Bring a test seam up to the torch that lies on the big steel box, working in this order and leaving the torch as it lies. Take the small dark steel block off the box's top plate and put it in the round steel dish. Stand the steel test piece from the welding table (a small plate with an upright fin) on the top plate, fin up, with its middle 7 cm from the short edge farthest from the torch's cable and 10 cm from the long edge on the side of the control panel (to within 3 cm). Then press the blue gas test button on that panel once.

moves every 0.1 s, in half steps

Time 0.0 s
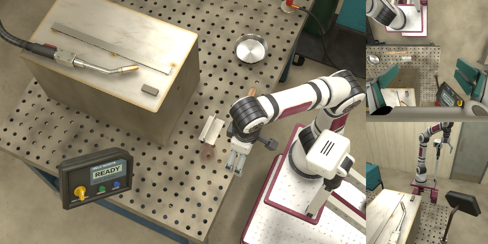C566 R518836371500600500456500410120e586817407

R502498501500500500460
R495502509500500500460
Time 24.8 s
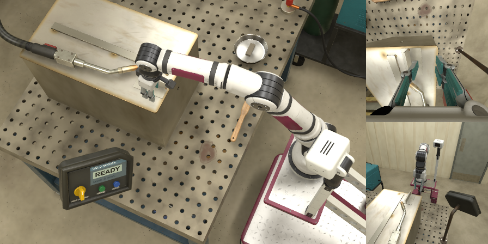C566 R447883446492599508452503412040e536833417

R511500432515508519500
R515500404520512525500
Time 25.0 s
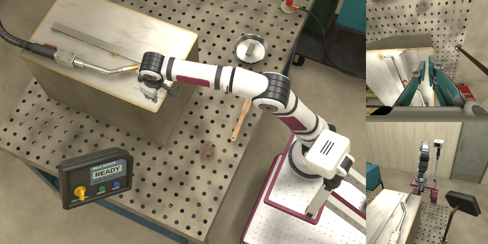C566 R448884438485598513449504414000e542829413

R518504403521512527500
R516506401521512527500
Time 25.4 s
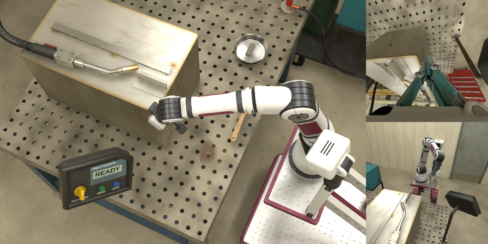C566 R451886417469590531440507420000e557822403

R512506401522514525500
R504504399521514527500
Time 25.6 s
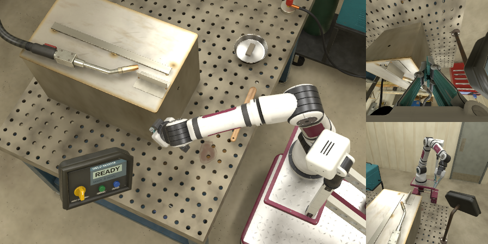C566 R451887406462583540435508424000e560822399

R498502399521512527500
R487502407522512525500
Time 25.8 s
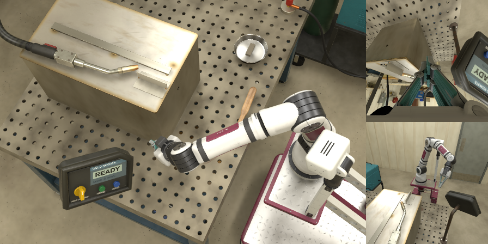C566 R451887395456575549431507428000e559823394

R479502408521514527500e455528445
R472502411521514527500e446536441
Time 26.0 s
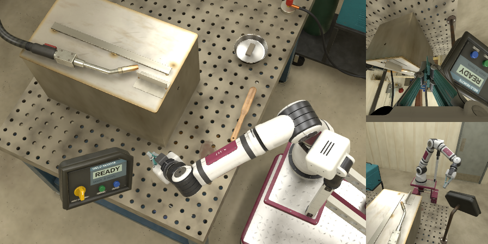C566 R449888385452567557427506432000e555826388

R467502411521514527500
R463502412522512525500
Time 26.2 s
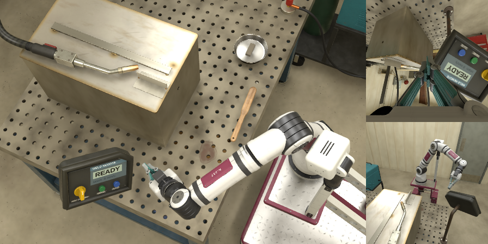C566 R445888375449557565423504436000e549830380

R454502416522512525500
R447504431517510521500
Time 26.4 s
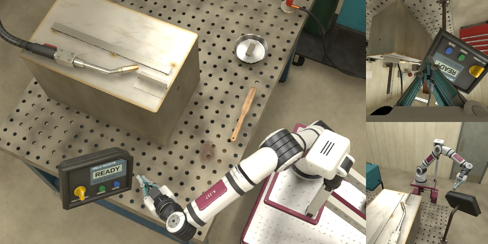C566 R439889366447546571420502440000e543838370

R445508451512508516500
R451508469508504509500
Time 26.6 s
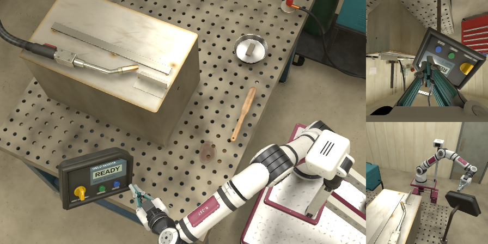C566 R433890360447540575418500443000e537846363

R461506478505502506500
R471500492
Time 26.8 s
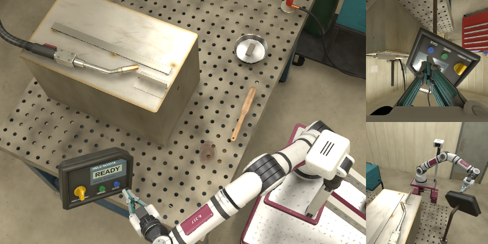C566 R429891357447537576417499444000e533852359

R479500494
R488498497
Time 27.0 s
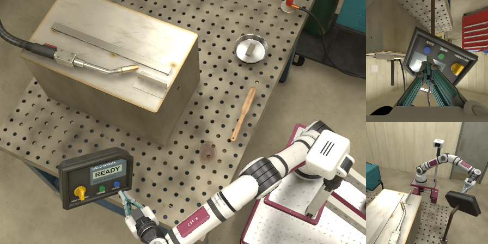C566 R427891356447537576417499444000e530855358

hold
hold
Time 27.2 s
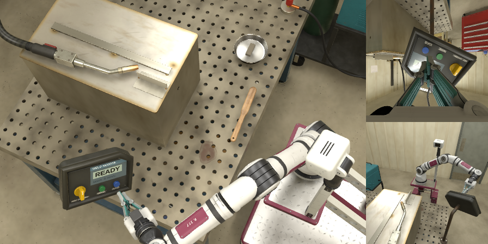C566 R425891355447537576417499444000e530856358

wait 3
R503496503
hold
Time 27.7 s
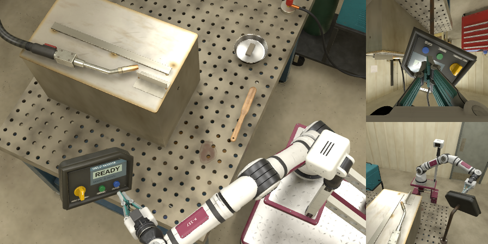C566 R425891356447537576418499443000e530855358

hold
R497508512
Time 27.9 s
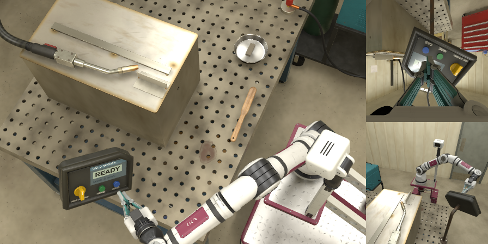C566 R426891356447537576418499443000e530855358

R491522523500498500500
R486532535
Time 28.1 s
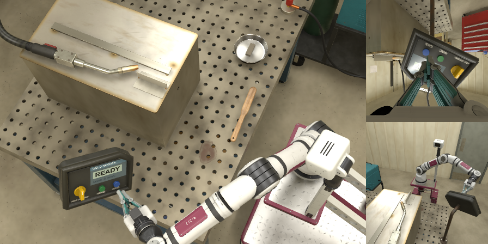C566 R424894358447537576418499443000e529855359

R483532539
R484528535
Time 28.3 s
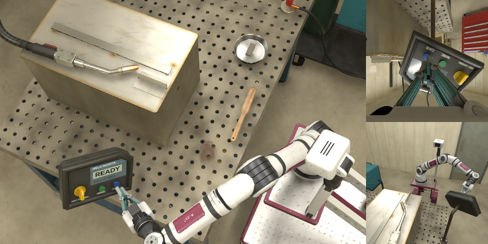C566 R422898362447537576418499443000e528855360

R486518527
R490508520
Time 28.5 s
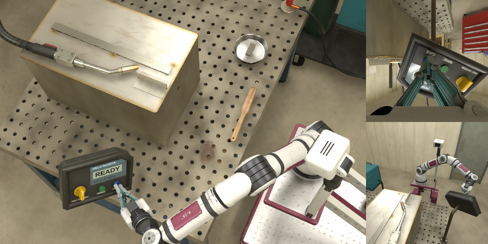C566 R420901365446537576418499443000e527856361

R491504518
R492502514
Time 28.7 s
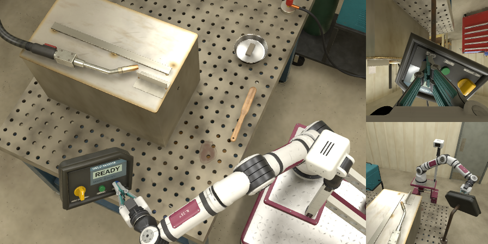C566 R419902367447537576418499443000e526856362

R494502515
R497500512
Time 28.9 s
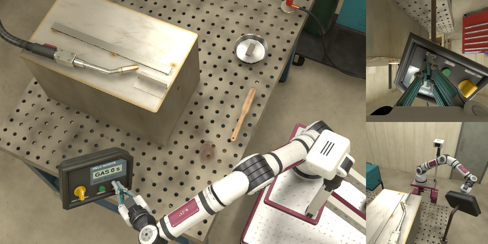C566 R418902368446537576418499443000e526856362

hold
hold
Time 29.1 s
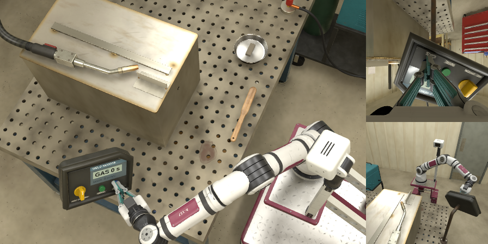C566 R418902368446537576418499442000e526856362

R508494494
R520486481
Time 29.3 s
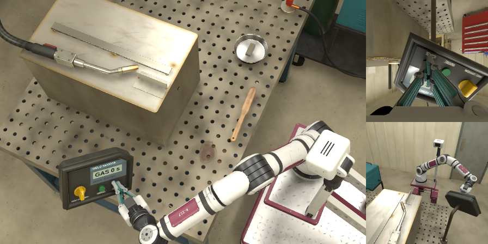C566 R419902367446537576418499443000e526856362

R530480467
R531478463500500500540
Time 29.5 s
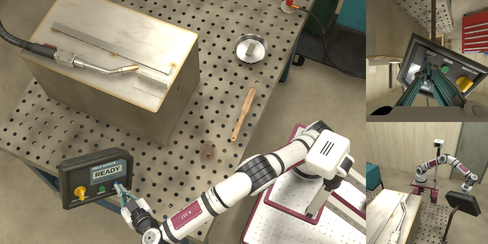C566 R422900364446537576418499443000e528855361

R528478467500500500540
R525476472500500500540
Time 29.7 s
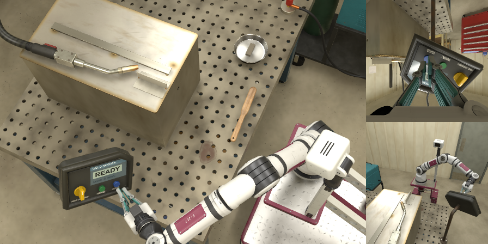C566 R425898360446537576418499443013e530854360

R529468465500500500540
R536464454500500500540
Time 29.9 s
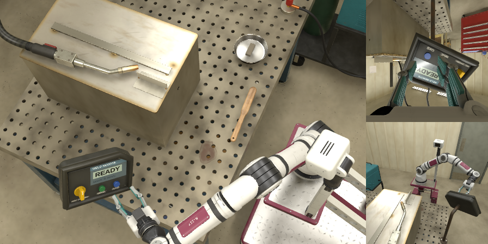C566 R427895356446537576418499442054e532854358

R535466458500500500540
R526472468500500500540
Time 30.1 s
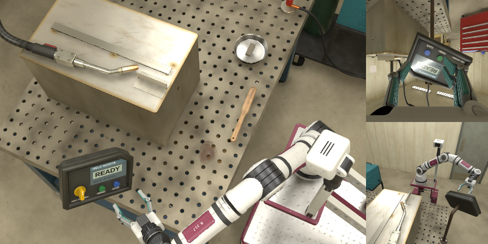C566 R431892351446537576418499442088e534853357

R519480478500502500532
R513486485
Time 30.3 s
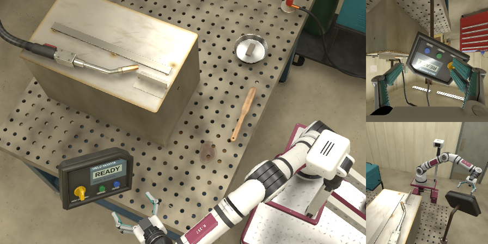C566 R433890348446537576418499443115e535854355

hold
R504496499
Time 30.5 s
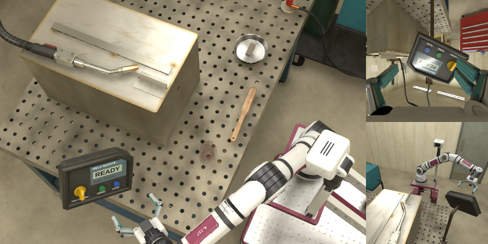C566 R433889347447537576418499443120e535854355

hold
R502496501
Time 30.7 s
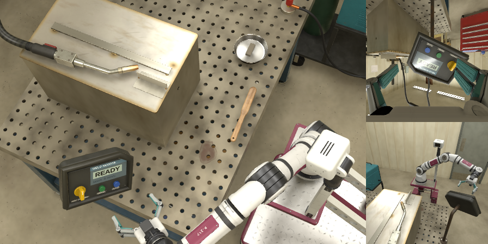C566 R434889347447537576418499443120e535854355

hold
hold
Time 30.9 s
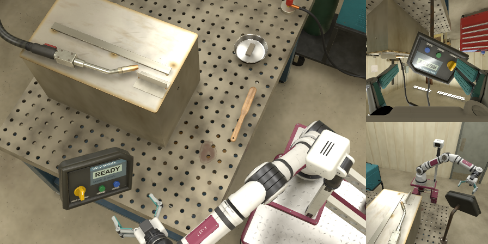C566 R433889347447537576418499443120e535854355

hold
hold
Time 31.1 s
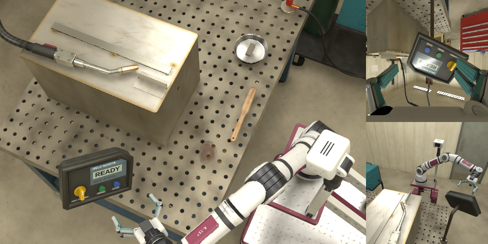C566 R433889347447537576418499443120e535854355

hold
hold
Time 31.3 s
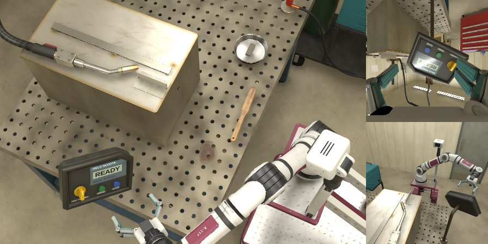C566 R433889347447537576418499443120e535854355

hold
hold
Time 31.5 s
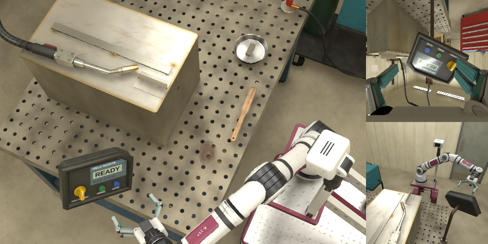C566 R433889347447537576418499443120e535854355

done
